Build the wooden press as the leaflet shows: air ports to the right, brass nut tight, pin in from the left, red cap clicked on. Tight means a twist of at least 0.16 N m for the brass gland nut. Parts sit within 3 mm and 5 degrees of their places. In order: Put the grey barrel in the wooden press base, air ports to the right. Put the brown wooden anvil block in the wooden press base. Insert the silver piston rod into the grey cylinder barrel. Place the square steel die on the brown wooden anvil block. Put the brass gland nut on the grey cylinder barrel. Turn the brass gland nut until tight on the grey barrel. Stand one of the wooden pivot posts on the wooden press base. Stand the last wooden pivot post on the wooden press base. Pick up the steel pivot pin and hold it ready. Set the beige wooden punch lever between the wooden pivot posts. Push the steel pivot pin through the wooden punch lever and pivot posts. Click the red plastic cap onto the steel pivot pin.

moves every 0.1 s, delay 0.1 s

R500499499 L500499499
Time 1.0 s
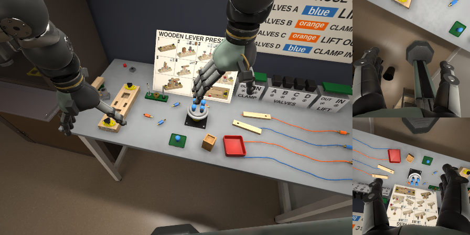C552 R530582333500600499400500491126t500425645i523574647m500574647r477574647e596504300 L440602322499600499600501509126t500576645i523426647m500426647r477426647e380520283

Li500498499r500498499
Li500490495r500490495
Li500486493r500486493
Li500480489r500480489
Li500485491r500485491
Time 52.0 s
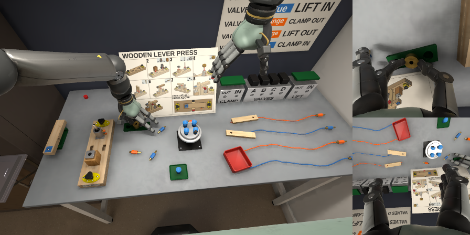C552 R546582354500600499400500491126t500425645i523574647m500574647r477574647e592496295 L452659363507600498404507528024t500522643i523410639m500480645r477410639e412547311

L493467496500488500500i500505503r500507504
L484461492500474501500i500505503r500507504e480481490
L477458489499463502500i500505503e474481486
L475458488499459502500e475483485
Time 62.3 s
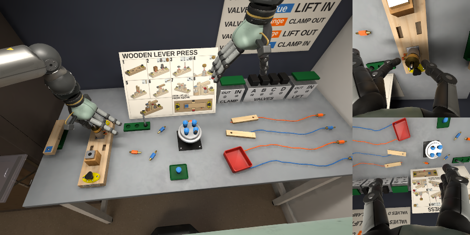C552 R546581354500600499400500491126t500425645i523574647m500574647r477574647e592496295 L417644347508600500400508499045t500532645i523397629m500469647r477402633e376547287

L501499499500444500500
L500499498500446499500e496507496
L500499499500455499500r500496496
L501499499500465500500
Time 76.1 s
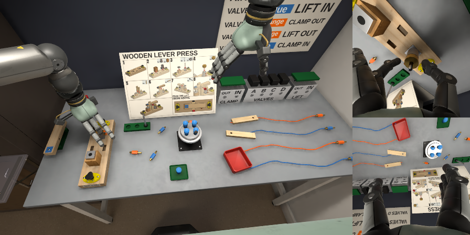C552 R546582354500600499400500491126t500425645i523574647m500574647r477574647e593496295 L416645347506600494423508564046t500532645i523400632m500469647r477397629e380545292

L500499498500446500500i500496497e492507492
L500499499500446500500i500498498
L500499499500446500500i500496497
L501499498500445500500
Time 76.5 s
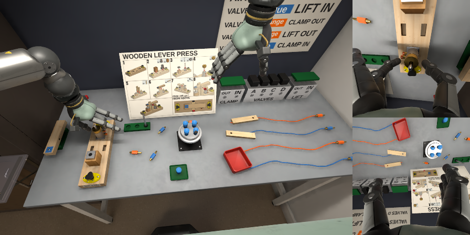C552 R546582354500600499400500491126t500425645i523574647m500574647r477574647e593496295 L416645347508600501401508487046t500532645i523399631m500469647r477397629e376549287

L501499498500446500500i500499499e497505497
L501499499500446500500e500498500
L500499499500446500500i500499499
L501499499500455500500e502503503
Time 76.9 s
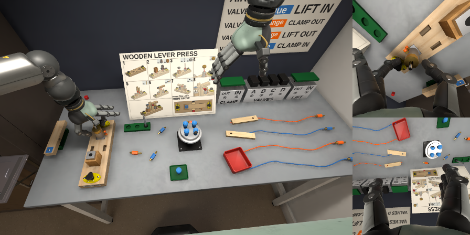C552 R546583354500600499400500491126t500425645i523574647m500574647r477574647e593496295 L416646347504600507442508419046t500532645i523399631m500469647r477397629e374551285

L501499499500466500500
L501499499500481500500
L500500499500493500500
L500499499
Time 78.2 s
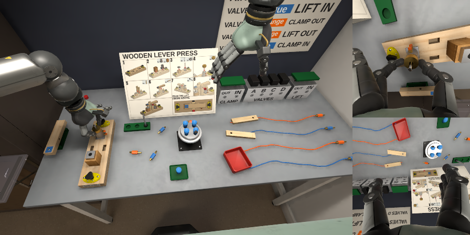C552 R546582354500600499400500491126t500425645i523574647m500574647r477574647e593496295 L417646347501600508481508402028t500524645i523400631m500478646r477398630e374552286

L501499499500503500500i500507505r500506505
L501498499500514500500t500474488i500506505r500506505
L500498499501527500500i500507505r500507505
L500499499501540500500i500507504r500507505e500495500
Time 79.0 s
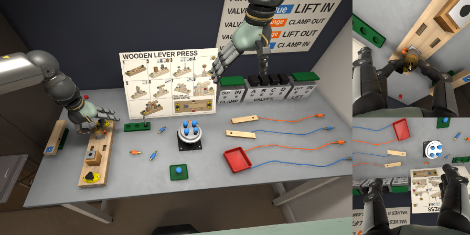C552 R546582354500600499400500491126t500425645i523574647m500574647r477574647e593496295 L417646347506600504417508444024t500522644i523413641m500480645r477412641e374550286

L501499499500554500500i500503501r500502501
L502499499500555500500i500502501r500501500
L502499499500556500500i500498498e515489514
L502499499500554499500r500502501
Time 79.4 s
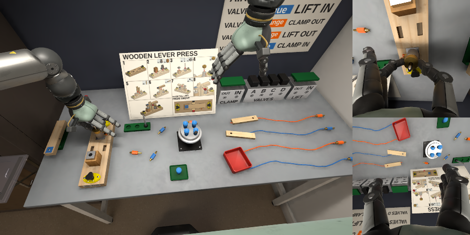C552 R546583354500600499400500491126t500425645i523574647m500574647r477574647e593497295 L417647347507600497403508524024t500522644i523418644m500480645r477414642e378547289

L502499498500555499500r500505502
L502500498501554500500
L502500498501555500500r500504502e517486512
L502500497500554500500r500504502
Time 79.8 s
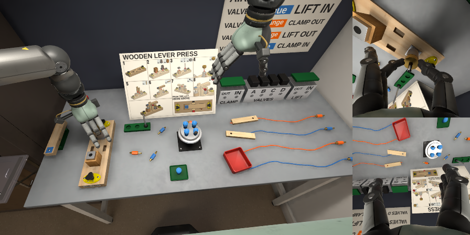C552 R546583354500600499400500491126t500425645i523574647m500574647r477574647e593497295 L417647347504600492452509587024t500522644i523417644m500480645r477418643e383542293

L502499497500556500500e513494509
L502500498500555500500
L501500498500554500500e507498505
L501500497500554500500e503502503
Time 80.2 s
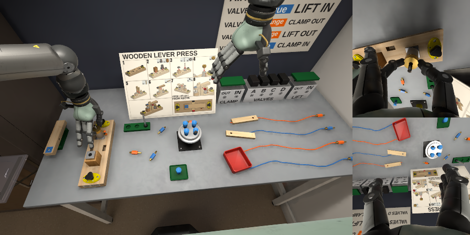C552 R546583354500600499400500491126t500425645i523574647m500574647r477574647e593496295 L417646347497600491531509595024t500521644i523417644m500480645r477421645e387537296

L501500497500555500500
L501500498500556500500e500500500
L500500498501555500500
L500500498501546500500e497502498
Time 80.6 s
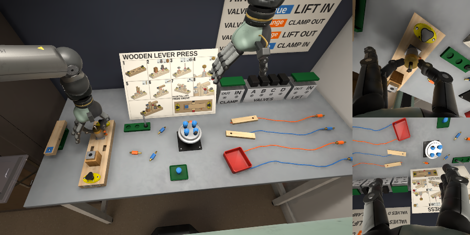C552 R546583354500600499400500491126t500425645i523574647m500574647r477574647e593497295 L417646347491600495590510542024t500521644i523417644m500480645r477422645e388537297

L500499499500536500500e496505498
L500499499500521500500
hold
Lt500479491i500495497m500535482r500501500
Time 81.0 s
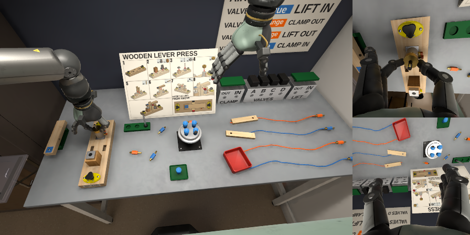C552 R546583354500600499400500491126t500425645i523574647m500574647r477574647e593496295 L417646347491600500599509491023t500520643i523417644m500480646r477422645e385537295

Lt500483494m500529487r500502501
Lt500486495i500497498m500524490r500501500
Lt500495499i500501500m500509498r500499500
L501499500t500500499i500502501m500501500
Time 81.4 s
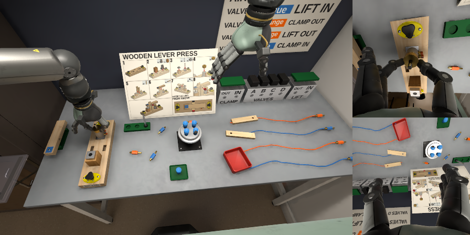C552 R546583354500600499400500491126t500425645i523574647m500574647r477574647e592497295 L416646347491600500599509490023t500521644i523414642m500479646r477423645e385537295

Lt500500499m500499500
Lt500500499
Lt500501500
L500499499t500504501i500493496m500498500r500496498
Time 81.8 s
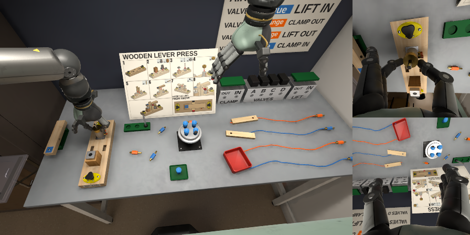C552 R546583354500600499400500491126t500425645i523574647m500574647r477574647e593497295 L417646347491600500599509490028t500522643i523420645m500476646r477422645e386537295

Lt500509501i500489493m500494500r500489494
Lt500513501i500485490m500489500r500484490
Lt500510501i500490493m500491500r500484489
Lt500506501i500487490m500495500r500487491
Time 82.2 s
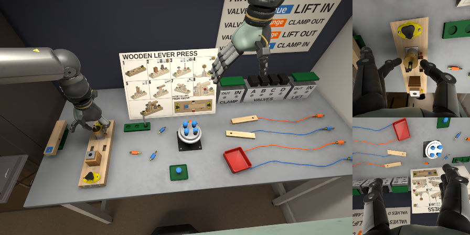C552 R546583354500600499400500491126t500425645i523574647m500574647r477574647e593496295 L417646347491600500599509490047t500532645i523409638m500468647r477408637e385537295

Lm500499500r500491494
Ri500506498r500506498 Lt500501500r500495496
Ri500516492r500516492 Lr500498498
Ri500516491r500516491 Li500496496r500498498
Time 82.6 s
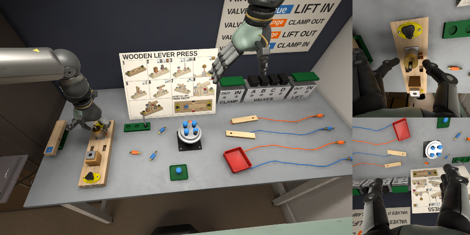C552 R546583354500600499400500491126t500425645i523577646m500574647r477577646e593496295 L417646347491600500599509490050t500534645i523401632m500467646r477400631e385537295

Ri500522486r500522486 Lr500496497
hold
Ri500511492r500511492 Li500496496r500498498
Li500496496
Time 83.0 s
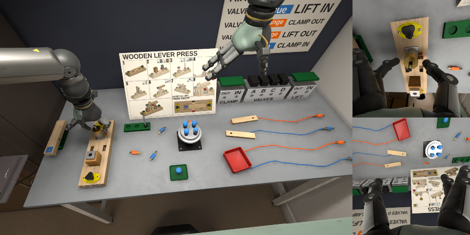C552 R546583354500600499400500491126t500424645i523600631m500574647r477600632e593496295 L417646347491600500599509490050t500535645i523401632m500467646r477398629e385537295

Ri500502498r500502498
R502502499500498501500t500502500m500498500 L500497499
R509511502500492503500t500506500m500495500 L500488499
R517522506500484505500t500509500m500492500 L501479499
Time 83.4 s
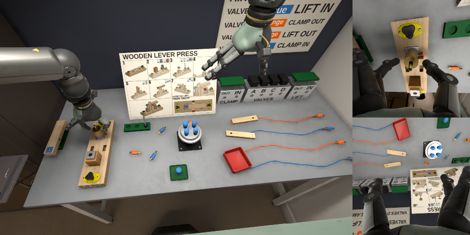C552 R547584354499600499401499488126t500426645i523602630m500572647r477602630e593497295 L417646347491600500599509490050t500535645i523401632m500467646r477397629e386537295

R526534510500476508500t500510500m500490500e524527507 L502474498
R533543513501470510500t500510500m500490500e532540508 L500472499501500500500
R537548514502466512500t500508500m500489500e534549508 L495468505504501500500
R538551515504464513500t500507499m500489499e531551506 L489462509507501499500
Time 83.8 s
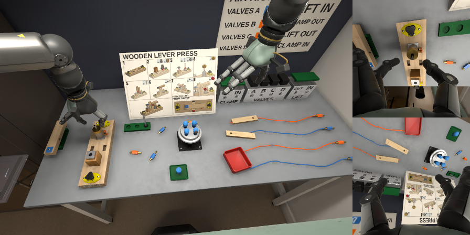C552 R560602360484599496417485446103t500438646i523602629m500559647r477602629e608514298 L415632348491600503599509490050t500535645i523401632m500467646r477398629e383530291

R538551514506465513500t500506499m500489499e524550505 L484456512509501499500
R537550513508465513500t500506500m500489500e516547506 L482452513510501499500
R537550514510465513500t500507500m500489500e509545508 L481448514511501499500
R537550515511466514500t500508500m500489500e499543513 L481448514512501499500
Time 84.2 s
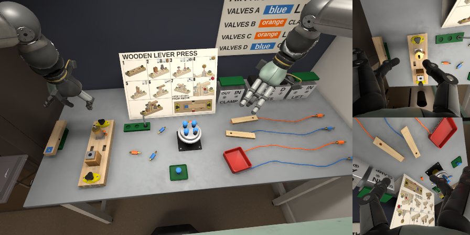C552 R576625367467594493460480411083t500445645i523602629m500545647r477602629e616534300 L409612354493598518599509490050t500535645i523401632m500467646r477398629e376522281

R538551515512466514500t500509500m500489500e489541519 L481448515512501499500
R536550515514468514500t500509500m500495500 L482449515511501499500
R529541513513474512500t500509500m500495500 L483454513510501499500
R523534509511480509500t500509500m500496500 L485460511509501499500
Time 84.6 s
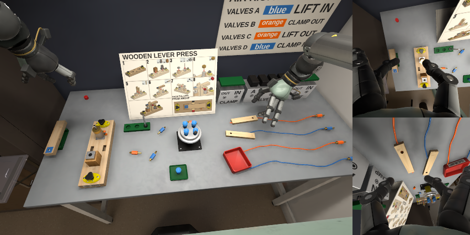C552 R590645372453588490503491400066t500453645i523602629m500537646r477602629e611547306 L402593361495594533599509489050t500535645i523401632m500467646r477398629e372519273

R511528504507489504500t500509499 L488469508507500499500
R503524500t500504499m500498500 L492477505505500499500
R499513499501500500500t500505500 L496488502503500500500
Rt500501500m500499500
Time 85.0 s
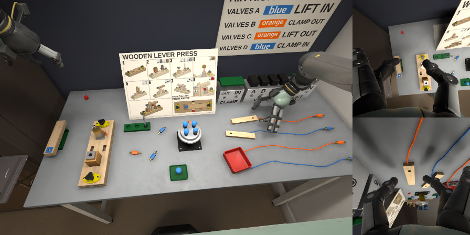C552 R594657374449585490518499402055t500461645i523602629m500533647r477602629e603559311 L397580365496591542599509490050t500535645i523401632m500467646r477398629e370517267

Rt500505500i500498501m500491499r500498501 L500500499
Rt500501500i500501500m500499500r500501500
Rt500503500i500501500m500498500r500501500
Rm500504500
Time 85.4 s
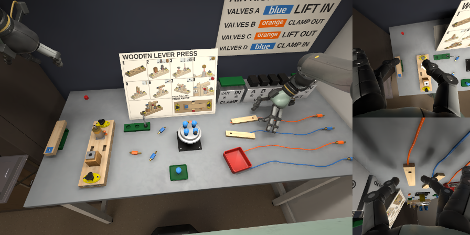C552 R594657374449585490518500402048t500464645i523602630m500529646r477602630e603559311 L397580365496591542599509490050t500535645i523401632m500467646r477398629e370517267

Rm500503500 L499500498
hold
Ri500501499r500501499
L500499498
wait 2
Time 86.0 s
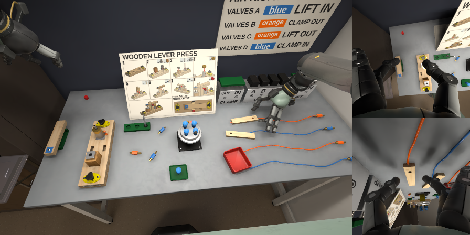C552 R594657374449585490518500402050t500465645i523601631m500532646r477601631e604559311 L397581365496591542599509490050t500535645i523401632m500467646r477398629e370517267

R500503499t500504500m500497500
R499510500t500507500m500493500
R498515500t500510500m500490500
R499515500t500512500m500489500
R500511499t500512500m500489500
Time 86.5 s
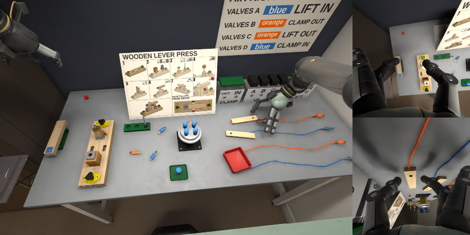C552 R594661375449585490518499402039t500470645i523601631m500527646r477601631e601563312 L397581365496591542599509490050t500535645i523401632m500467646r477398629e370517267

R500504498t500504499i500501499m500495499r500501499
R500501497500500499500t500512496i500499501m500482494r500499501
Rt500521491i500496503m500469485r500496503
Rt500527488i500494505m500464480r500494505
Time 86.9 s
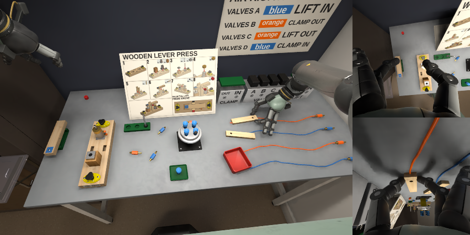C552 R594664375449586490518500402022t500478645i523600631m500518646r477600631e600565313 L397581365496591542599509490050t500535645i523401632m500467646r477398629e370517267

Ri500493505r500493505
Rt500527488i500494505m500464480r500494505
Ri500493505r500493505
Ri500493504r500493504
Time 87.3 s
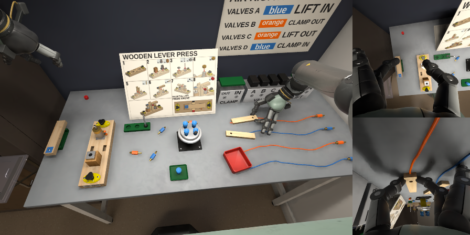C552 R594664375449586490518500402021t500479644i523594637m500517646r477593637e600565313 L397581365496591542599509490050t500535645i523401632m500467646r477398629e370517267

R500494497e496501502
R500485498t500526488i500494504r500496502
R494475495496507500500i500493504r500494503
R486467487490518500500t500520492i500493504m500471486r500493504
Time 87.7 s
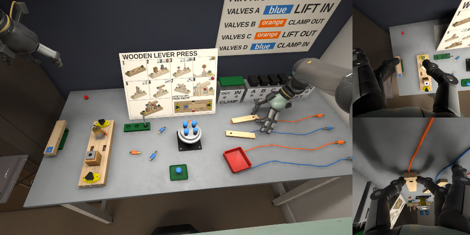C552 R594661375450586490518499402021t500479644i523588640m500517646r477586641e600564313 L397581365496591542599509490050t500535645i523401632m500467646r477398629e370517267

R475462481484527501500t500514495m500480492r500493504
R467458477480532501500i500496502m500479491r500495502
R460458477478534500500t500517494i500497501m500475489r500498501
R455462478478534500500t500520492m500471486
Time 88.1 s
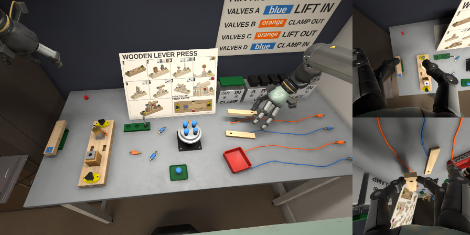C552 R582643368445583492475475406021t500479644i523581644m500518646r477578645e618554300 L397580365496591542599509490050t500535645i523401632m500467646r477398629e370517267

R450468479478532501500t500522490i500498501m500468483r500499500
R448472480479530501500t500525489m500464480r500499500e510500489
R446476481480529501500t500526488m500463479
R445478482481527502500i500499500
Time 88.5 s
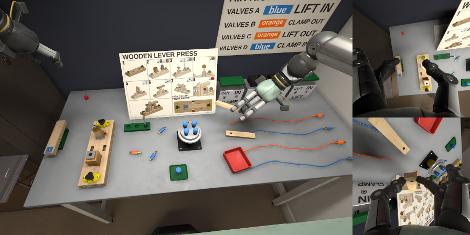C552 R563631360442581493441452435021t500480644i523578645m500518646r477577646e624554294 L397580365496591542599509490050t500535645i523401632m500467646r477398629e370517268

R443482482481526502500
R443484484482525502500
R443487485482524502500
R442489485482523502500
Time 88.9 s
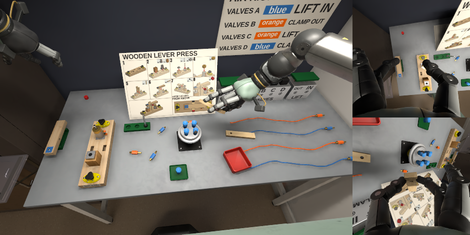C552 R539623353439579494424439478021t500480644i523577645m500518646r477577645e623557294 L397580365496591542599509490050t500535645i523401632m500467646r477398629e370517268

R441491486483521502500e481506520
R441493486484520501500
R441494486485520501500
R442496487485519502500
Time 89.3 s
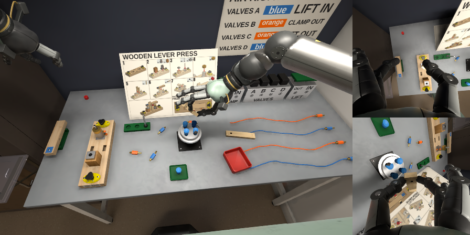C552 R513619348436576495424438520020t500480644i523577645m500518646r477577645e616560302 L397581365496591542599509490050t500535645i523401632m500467646r477398629e370517268

R440496488485518502500
R441497488486517502500
R441499487486517502500e459512522
R441500488486517501500e457510520
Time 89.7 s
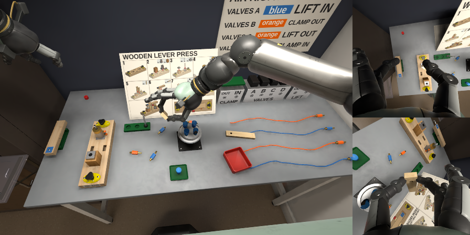C552 R487618343433574495435445553020t500480644i523577645m500518646r477577645e602566312 L397581365496591542599509490050t500535645i523401632m500467646r477398629e370517267

R442500489487516501500e454510518
R440501489487516502500e451512515
R441502489487515502500
R441503489487515502500
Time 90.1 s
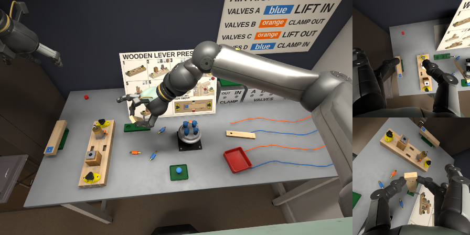C552 R461618338431572497452458577020t500480644i523577645m500518646r477577645e582571320 L397581365496591542599509490050t500535645i523401632m500467646r477398629e370517267

R442503490487514501500
R441504489487514501500
R442505490488513502500e446507498
R443505490489513502500
